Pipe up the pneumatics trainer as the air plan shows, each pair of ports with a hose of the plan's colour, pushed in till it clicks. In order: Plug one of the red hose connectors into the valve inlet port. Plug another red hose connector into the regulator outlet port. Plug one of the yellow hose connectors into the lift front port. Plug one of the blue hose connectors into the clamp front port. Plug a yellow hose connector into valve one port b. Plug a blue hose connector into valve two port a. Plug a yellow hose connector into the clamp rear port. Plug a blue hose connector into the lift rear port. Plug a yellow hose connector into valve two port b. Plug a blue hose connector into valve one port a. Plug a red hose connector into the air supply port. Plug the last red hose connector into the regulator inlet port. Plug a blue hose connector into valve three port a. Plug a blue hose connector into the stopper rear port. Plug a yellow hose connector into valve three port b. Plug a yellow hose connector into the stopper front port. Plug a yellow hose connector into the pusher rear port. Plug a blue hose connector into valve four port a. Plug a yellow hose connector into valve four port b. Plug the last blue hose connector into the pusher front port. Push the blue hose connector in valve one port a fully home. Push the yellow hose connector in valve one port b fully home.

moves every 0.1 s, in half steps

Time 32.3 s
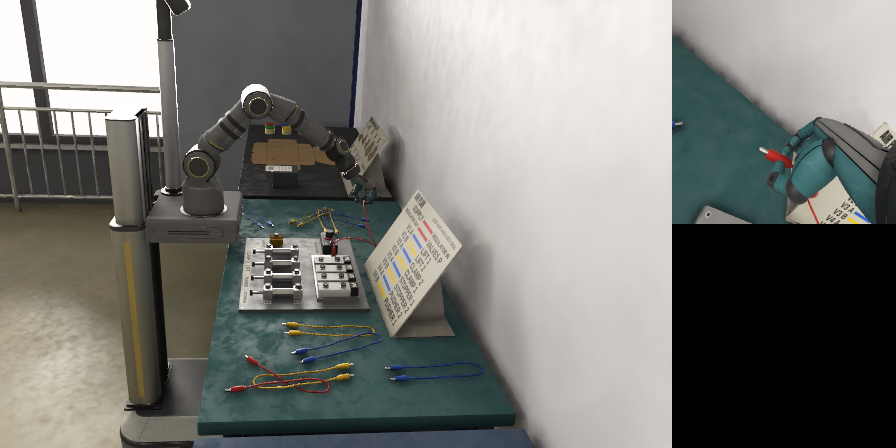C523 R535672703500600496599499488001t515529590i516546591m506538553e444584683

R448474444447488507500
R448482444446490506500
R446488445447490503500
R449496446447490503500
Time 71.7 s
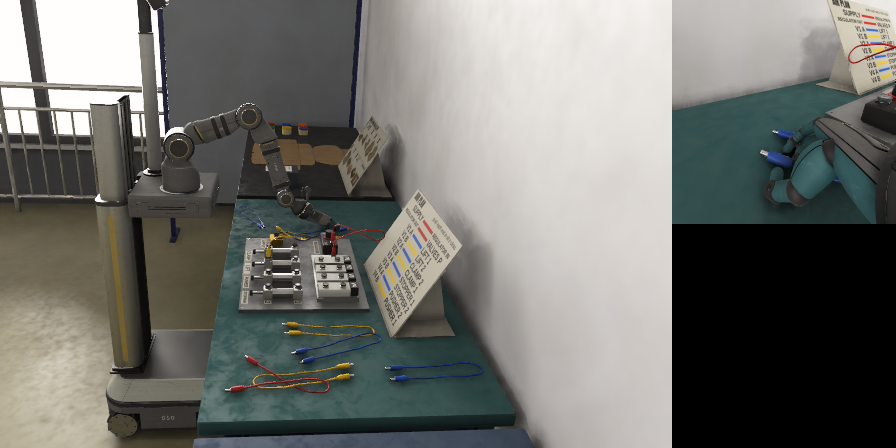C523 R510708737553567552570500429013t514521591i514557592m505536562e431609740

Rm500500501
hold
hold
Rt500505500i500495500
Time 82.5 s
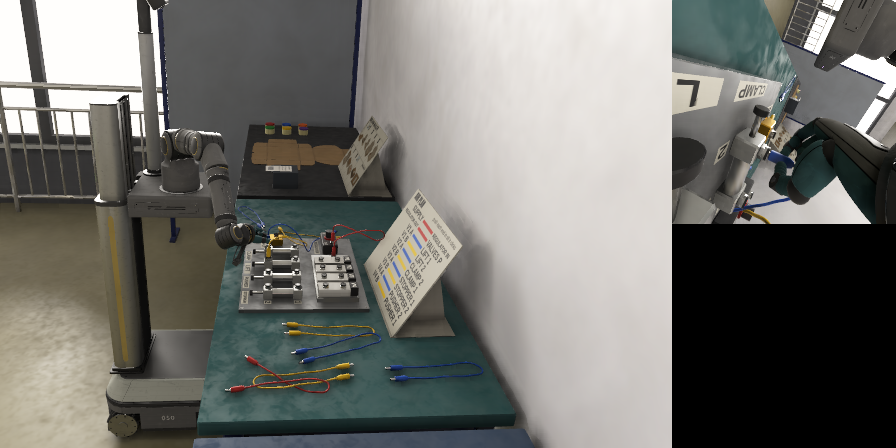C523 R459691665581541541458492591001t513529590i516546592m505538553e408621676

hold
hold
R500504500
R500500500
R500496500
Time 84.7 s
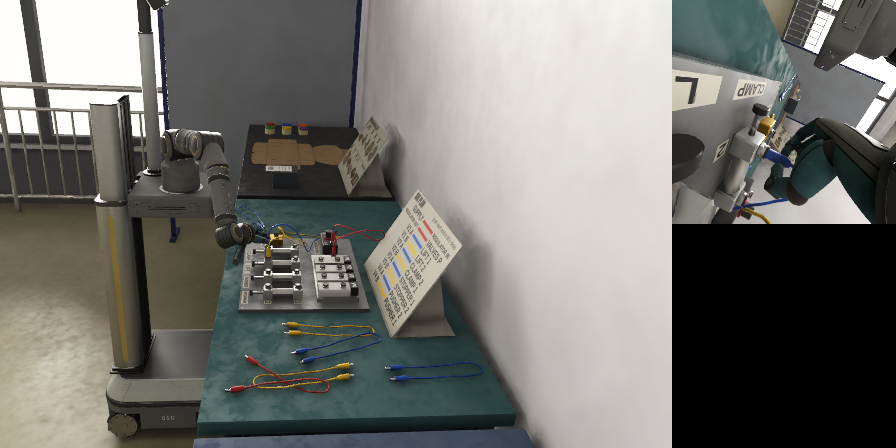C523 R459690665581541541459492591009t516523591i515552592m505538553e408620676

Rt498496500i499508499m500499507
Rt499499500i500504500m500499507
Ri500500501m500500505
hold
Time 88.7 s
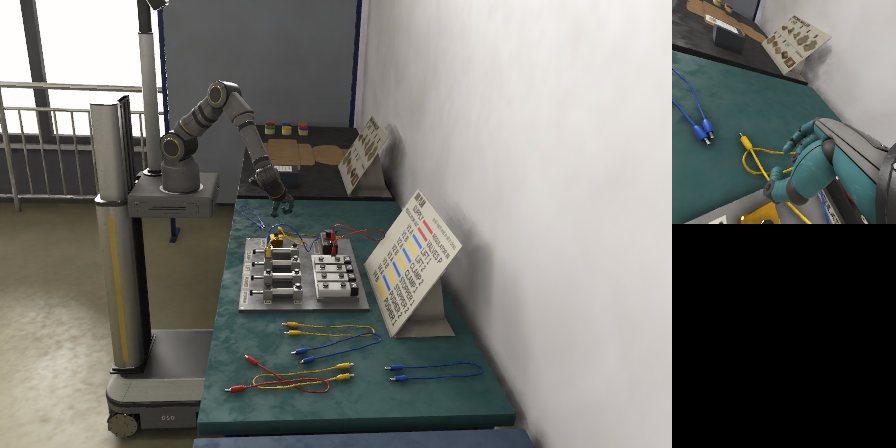C523 R464686703482596519572500570013t514521591i514557592m505536562e416588713

R514538533531534526500
R512540528533534525500
R510540524534534523500
R509540520535532520500
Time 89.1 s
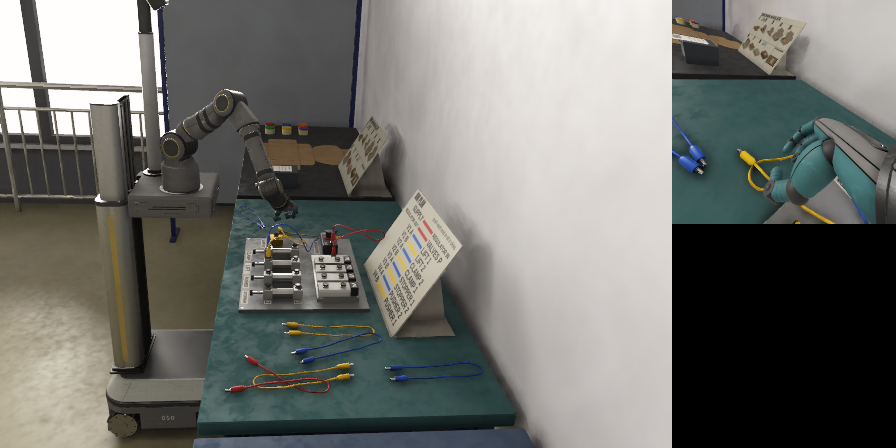C523 R466692709474588539583500556013t514521591i514557592m505536562e421595711

R506538515531530517500
R504536509528524514500
R502534506520520511500
R502526504513512505500
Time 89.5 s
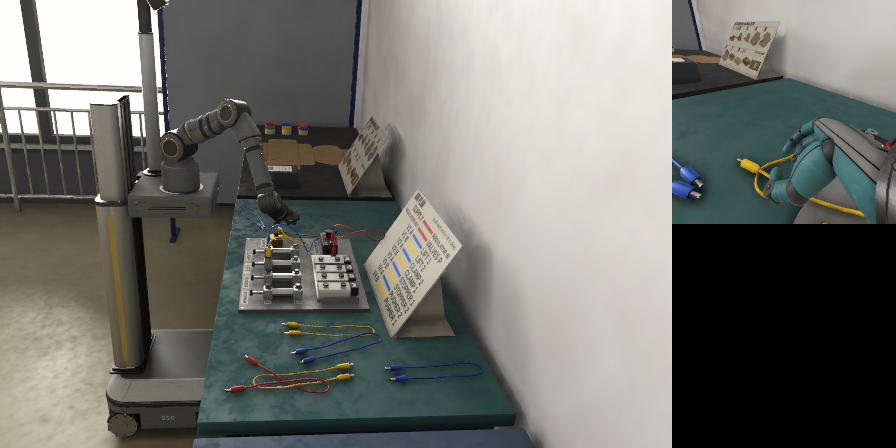C523 R467698711473578556590500543013t514521591i514557592m505536562e424601707

hold
hold
R500502500500502500500
R500500500
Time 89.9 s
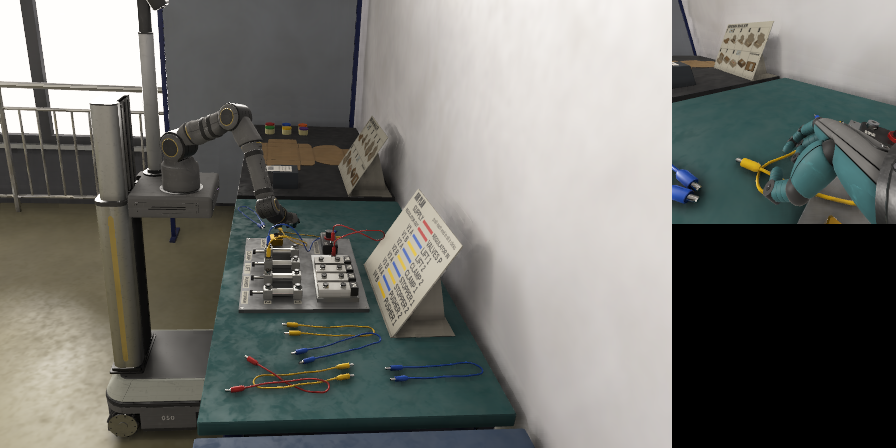C523 R467700711474577559591500541013t514521591i514557592m505536562e425603706

hold
R499500503
R490510522497500499500
R481522543
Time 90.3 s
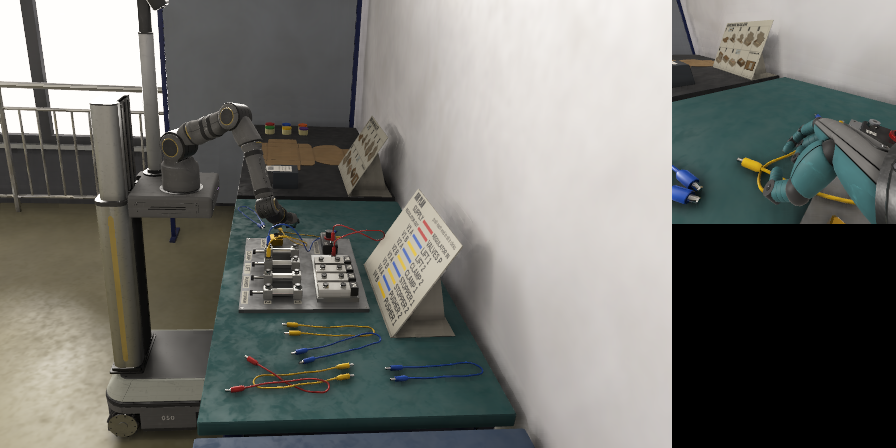C523 R466700713474577558592500540013t514521591i514557592m505536562e425603706

R475530554495502498500
R478534551495502498500
R483536536
R489538524
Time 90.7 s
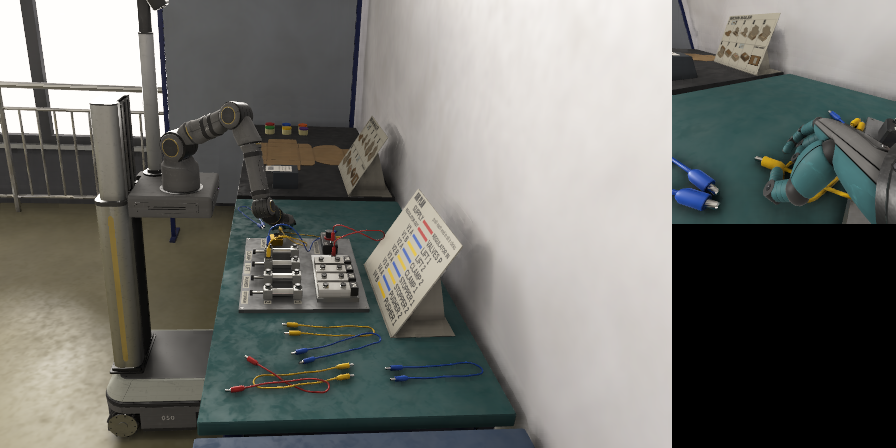C523 R463706720476579557592500539013t514521591i514557592m505536562e425602708

R494530511
hold
hold
hold
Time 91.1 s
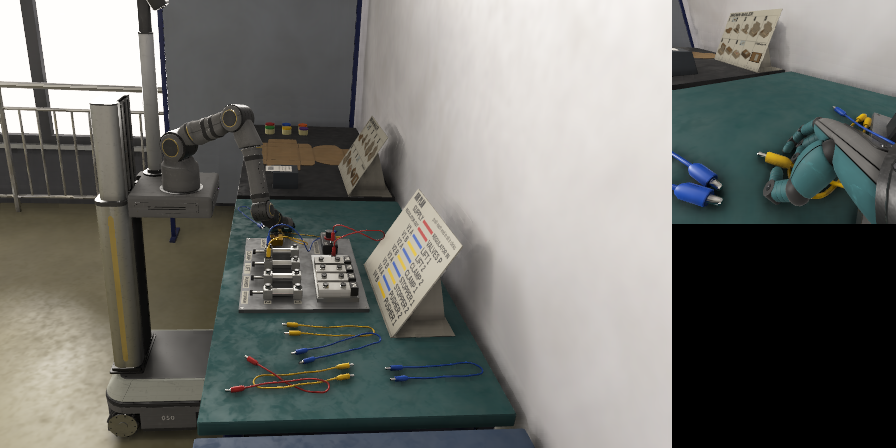C523 R462709721476579557592500539013t514521591i514557592m505536562e426604708

hold
Rt500501500m500501501
hold
Rt500505500i500495500
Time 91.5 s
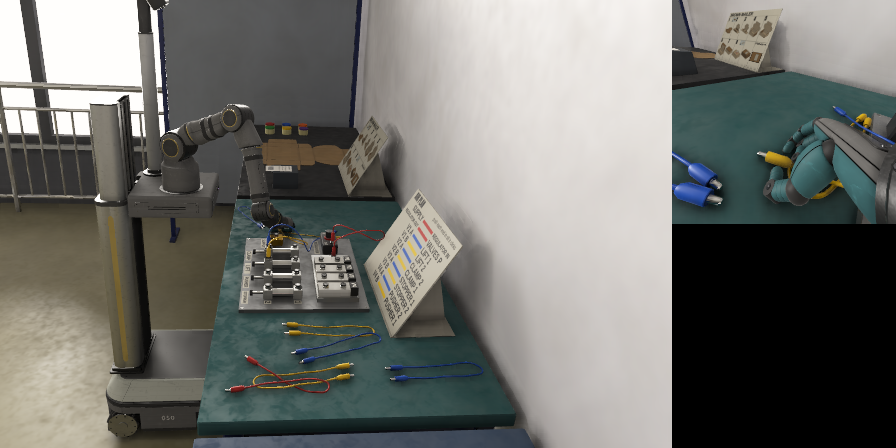C523 R462709721476579557592500539013t515522591i514557592m505537562e426604708

hold
Ri501495500
Ri501495500
Rt500502500i501495500
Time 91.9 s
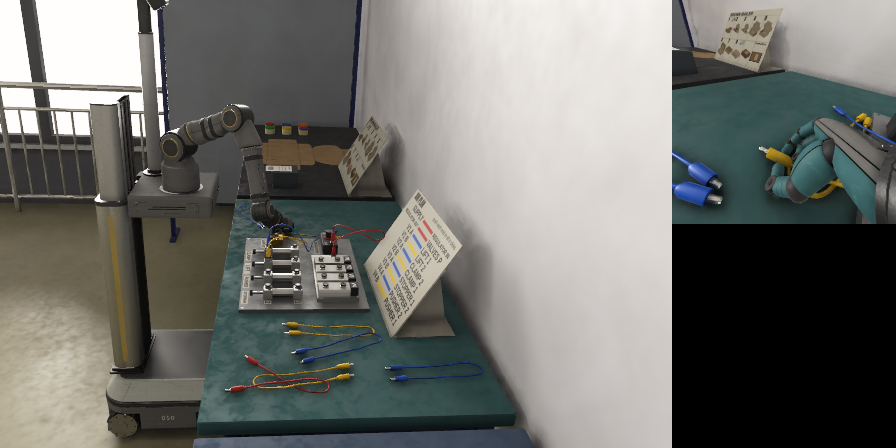C523 R462709721476579557592500539006t515526591i515551592m505537562e426604708

Ri500495500
Rt499503500i500495500
Rt499501499i500497499
Rt501510495i502490494m500500498
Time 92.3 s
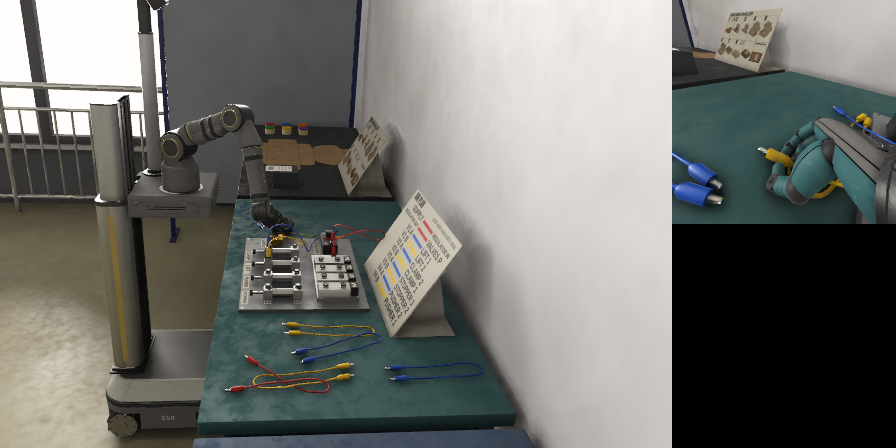C523 R462709721476579557592500539003t515527591i515548592m505537562e426604708

Rt502517490i504483488m500500497
Rt502518490
Rt501513494i502488493m500500497
hold
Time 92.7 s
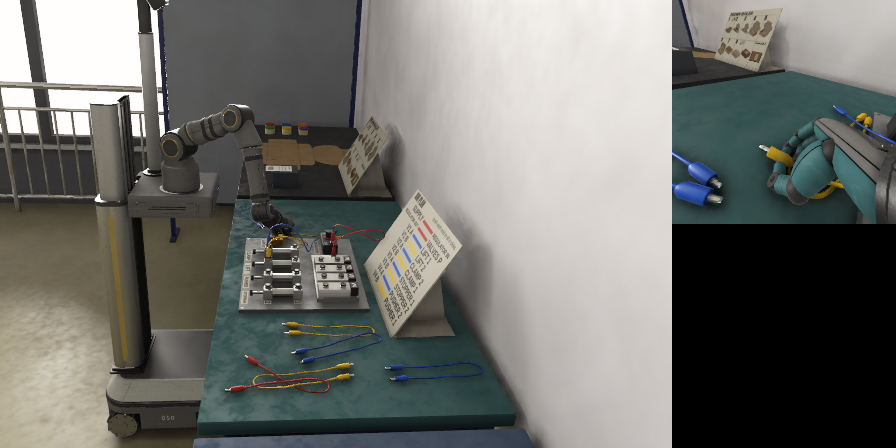C523 R462709721476579557592500539000t515529590i516545590m505537559e426604708

Rm500500497
Rt501510496i501491496
Rt501509496i501492496m500500498
Rm500500498
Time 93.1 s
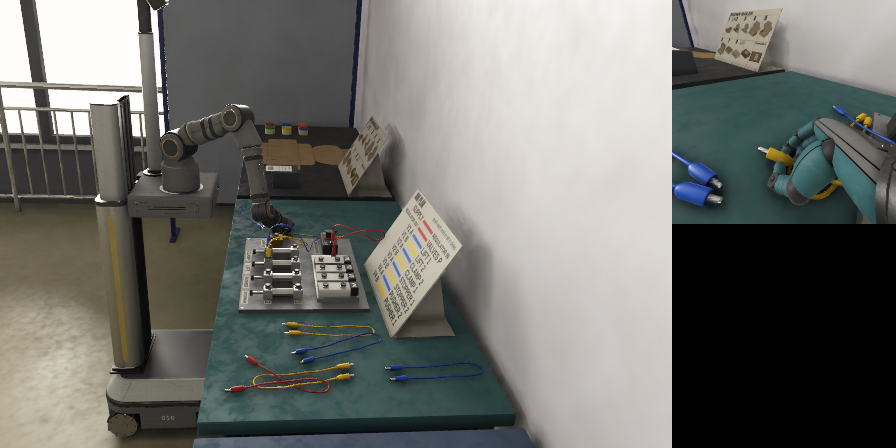C523 R462709721476579557592500539000t515529590i516545592m505537556e426604708

Rm500500498
R500500500
Ri502491495m500500498
hold
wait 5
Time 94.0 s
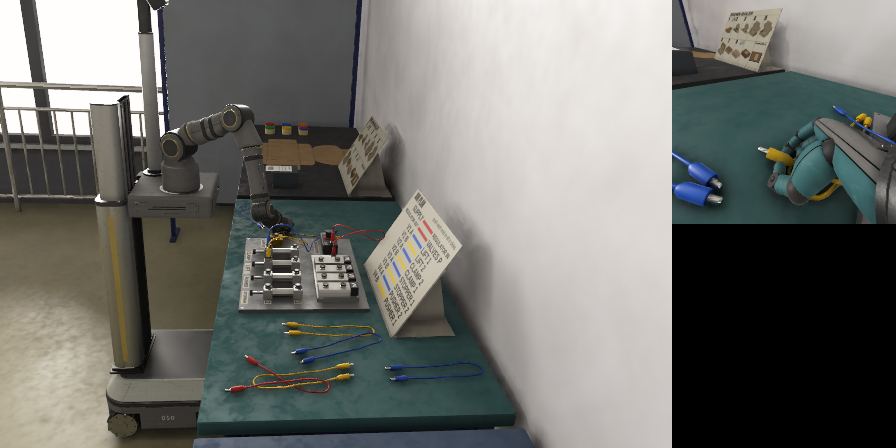C523 R462709721476579557592500539000t515529590i516545592m505537553e426604708

Rt501508497i502493496
Rt500502499i500500498m500499503
Rt500495501i499509500m500499507
Rt500493501i497511500m500500507
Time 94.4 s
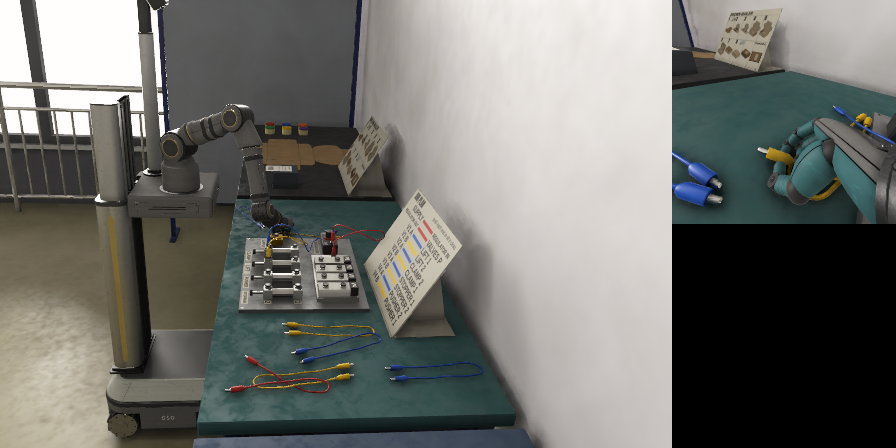C523 R462709721476579557592500539002t515528590i516548591m505536556e426604708

Rt500492501i498511500m500500506
Rt499493501i498506500m500501505
Ri499503500m500500504
Rt499497500m499501504
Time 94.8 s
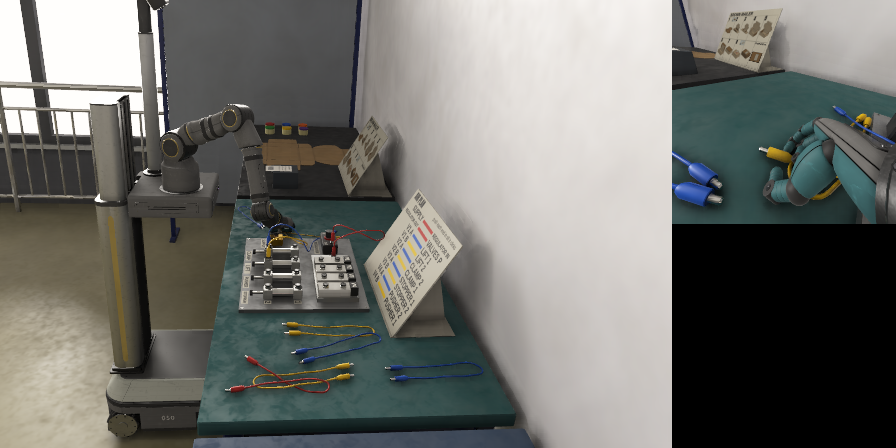C523 R462709721476579557592500539014t514520591i514558591m506537563e426604708

R501490497
R503472492t500502499i500498499m500500499
R510458478t500507498i501494498m500500497
R518454462t501511497i502490496
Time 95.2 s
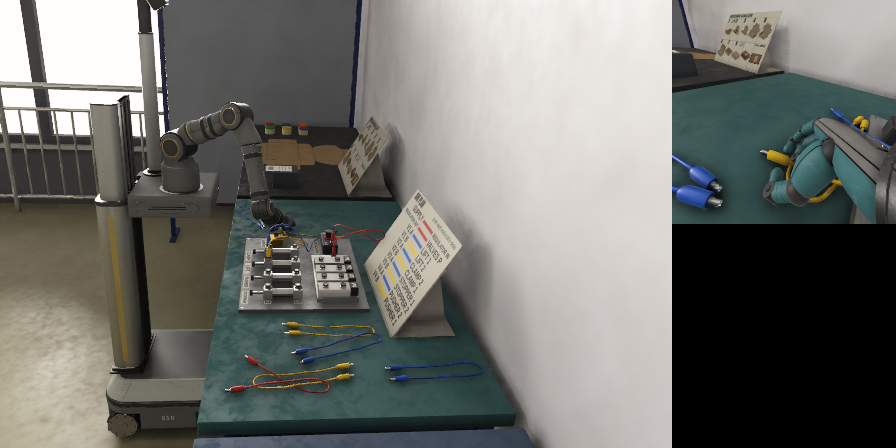C523 R463706720476579557592500539013t514521590i514556591m505537563e425602708

R523460451t500501500i500499500m500500499
R522470449t500497502i499504502m500500501
R519478457
Rt500497501
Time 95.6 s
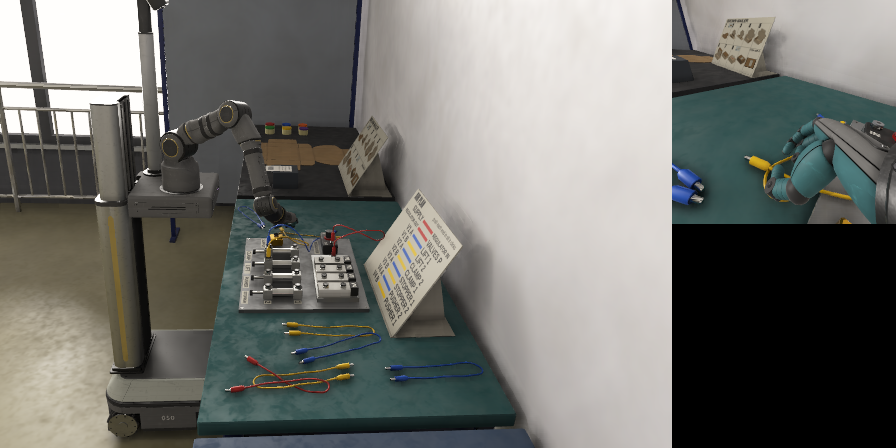C523 R466700713476579557592500539011t514523590i514556591m505537562e424601707

hold
hold
hold
hold
R494512522
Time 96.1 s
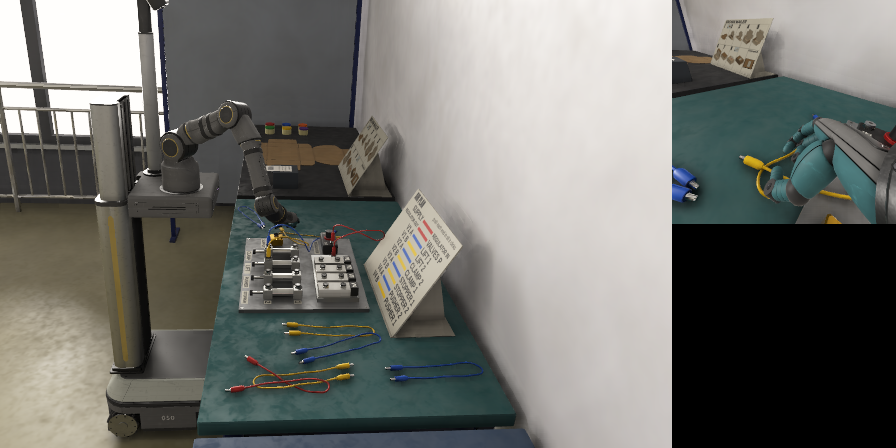C523 R467700711476579557592500539013t514522591i514557592m505537562e424602707

R488524542501502502500
R483534553
R486536549
R489538535502502499500
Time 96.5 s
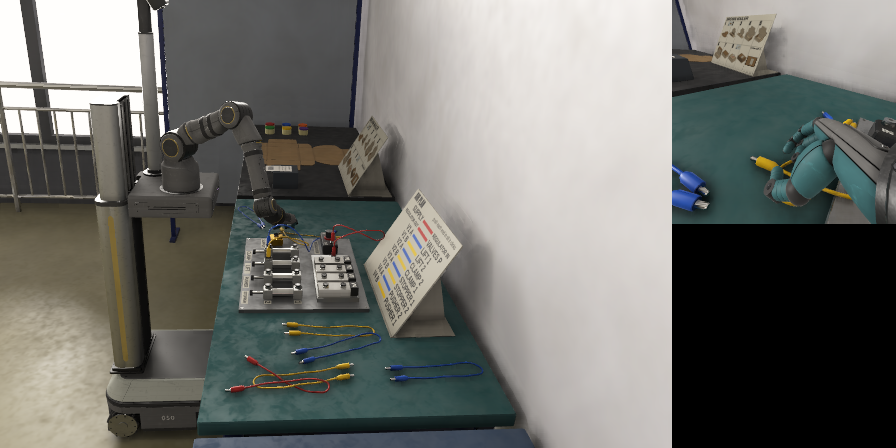C523 R465704718476578557592500539013t514522591i514557592m505537562e425602708

R492538523
R496528510
R498516505500500500500
hold
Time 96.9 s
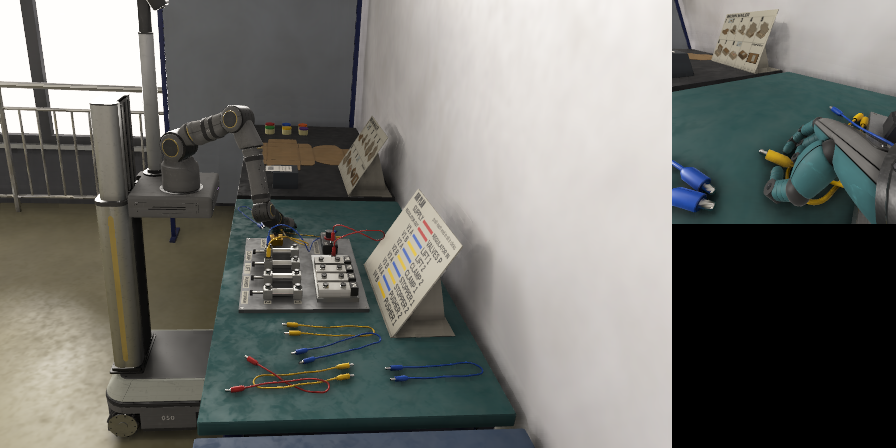C523 R464709720476578558592500538013t514522591i514557592m505537562e427605708

hold
hold
hold
hold
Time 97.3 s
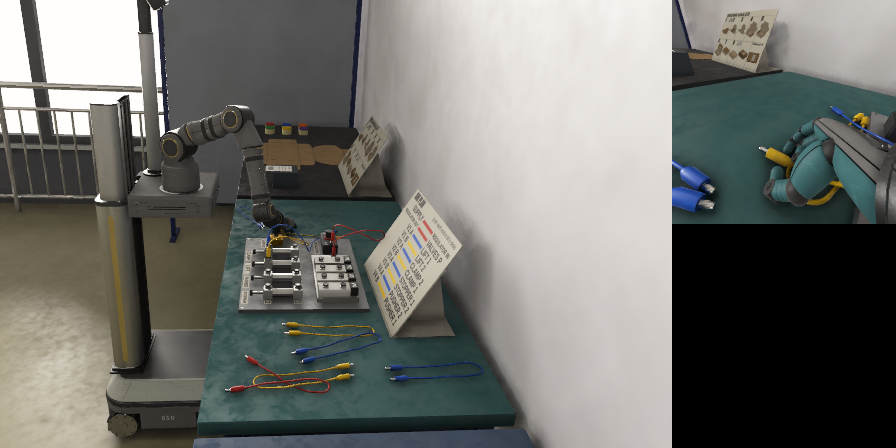C523 R464709720476578558592500538013t514522590i514557591m505537562e427605708

Rt500503500i500497500
Rt500505500i500495500
hold
Ri501495500
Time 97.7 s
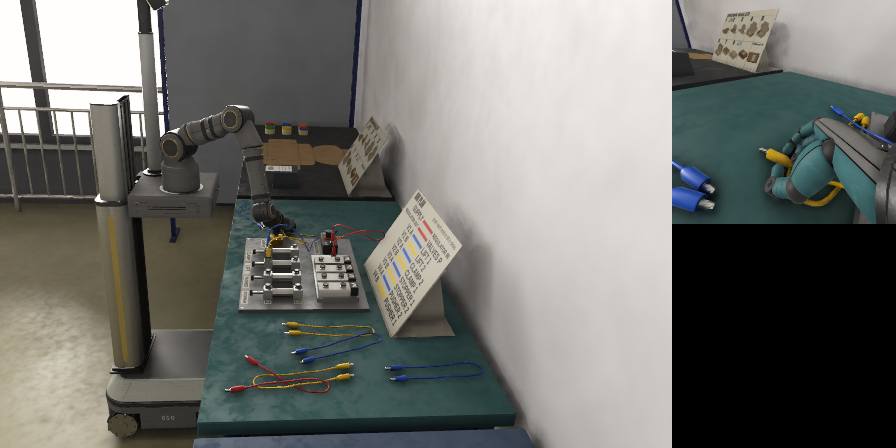C523 R464709721476578558592500538007t515525590i515553591m505537562e427605708

Ri501495500
Rt500501500i501495500
Rt500502500i501495500
Rt500501499i500497499
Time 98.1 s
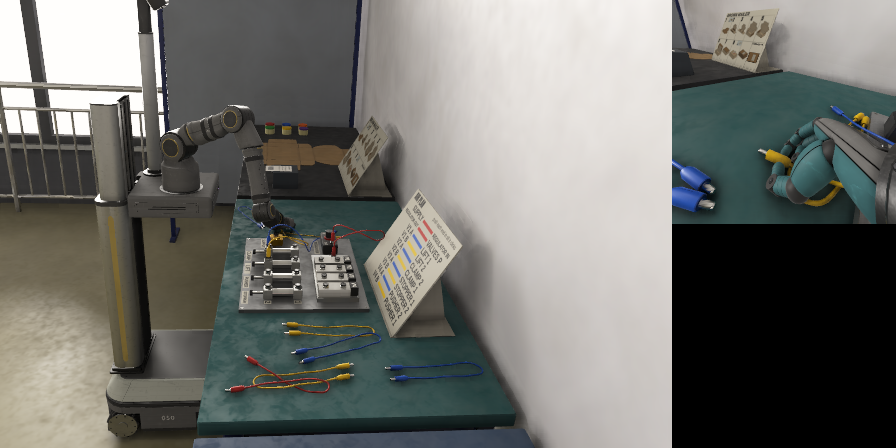C523 R464709721476578558592500538004t515527591i516549592m505537562e427605708

Rt501510495i502490494m500500498
Rt502517490i503483488m500500497
Rt501515492i502486491
Rt501510495i500491495m500500497
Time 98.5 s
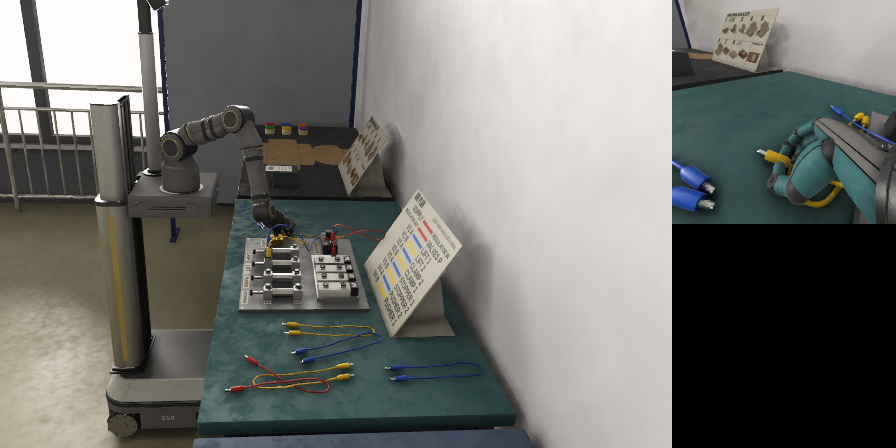C523 R464709721476578558592500538002t515528590i517547591m505537560e427605708

Rt501509496i501492496
R501498497m500500497
R505480491492502497500
R509460481484504494500
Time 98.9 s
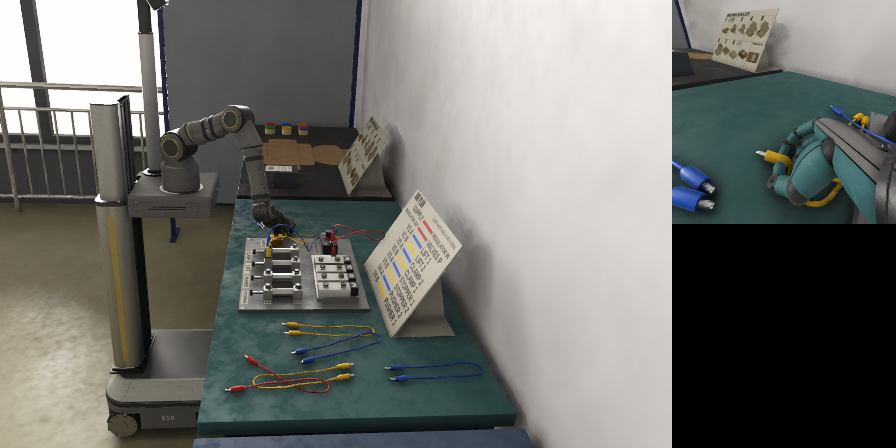C523 R464708720476578557592500538002t514528590i518547591m505537557e426605708

R513446470471506488500m500500498
R518442460461506486500
R523442447456506484500t502511495i500490494m500500498
R529444435452508484500t501510495i499490495m500500498
